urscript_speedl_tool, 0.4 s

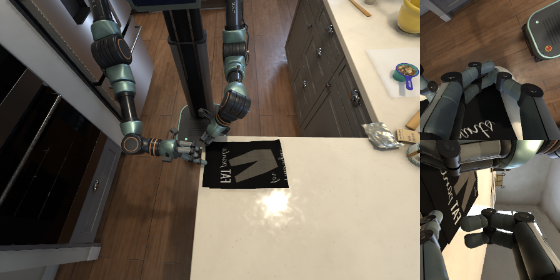R -70 574 258, 98 13 -12, 13 -99 3, 40, tips 0 -78 144, 12 -21 107, -12 -21 107. L -73 651 354, -47 88 0, 46 24 86, 0, tips 0 6 145, 12 -2 146, -12 -1 146. Camera 1586, -8 88 47, 100 9 0

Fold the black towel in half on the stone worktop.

speedl(in_tool([0.002, -0.001, 0.008, -0.03, -0.03, 0.00]), a=5) # right
rq_move(174) # right
set_thumb([0.000, 0.000, 0.000]) # right
set_index([0.000, 0.000, 0.000]) # right
set_middle([0.000, 0.000, 0.000]) # right
speedl(in_tool([0.000, 0.000, 0.000, 0.00, 0.00, 0.00]), a=5) # left
rq_move(255) # left
set_thumb([0.000, 0.000, 0.000]) # left
set_index([0.000, 0.000, 0.000]) # left
set_middle([0.000, 0.000, 0.000]) # left
